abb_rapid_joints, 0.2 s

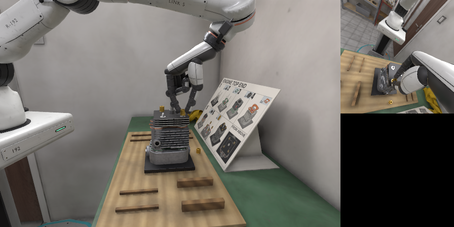R joints -10 51 52 -45 145 143, 626 123 1010, 0 0 -100, -99 17 0, 1, tips 21 50 177, 23 82 178, 9 64 89, -14 61 79, -31 59 72. Torso joints 548. Base. Camera 686 -410 1144, -18 94 -28, 98 18 -1
MoveAbsJ [-9.6,51.3,52.2,-45.0,144.9,142.7], vmax, fine, tool0;
g_MoveTo 1.0;
Set_thumb [20.6,50.4,176.8];
Set_index [22.6,81.9,178.0];
Set_middle [9.5,63.6,88.9];
Set_ring [-14.2,61.1,79.5];
Set_little [-31.0,59.1,72.1];
Set_torso [548.5];
Set_base [0.0,0.0,0.0];

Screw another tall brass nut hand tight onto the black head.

MoveAbsJ [-12.1,51.9,51.2,-55.5,149.6,128.0], vmax, fine, tool0;
g_MoveTo 1.9;
Set_thumb [20.7,49.6,176.6];
Set_index [22.6,82.9,178.0];
Set_middle [9.4,63.4,88.8];
Set_ring [-14.3,60.0,79.5];
Set_little [-30.4,59.1,72.2];
